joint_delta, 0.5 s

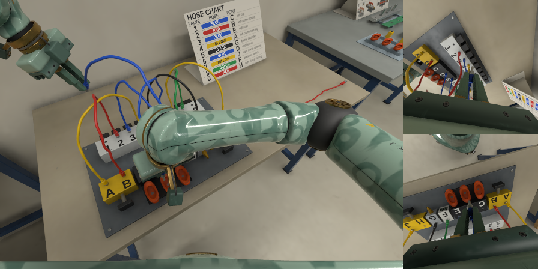R joints 72 4 -86 111 91 -108 108, 324 99 154, 17 23 -96, -52 85 11, 11. L joints 74 54 -56 86 126 -114 -36, 528 322 260, 12 -29 -95, 97 -17 18, 11. Torso joints 412. Base. Head 0 53. Camera 117 0 581, 60 0 -80, 0 -100 0

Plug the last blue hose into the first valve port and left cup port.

R454446454471229578434489 L351577552478592622400489
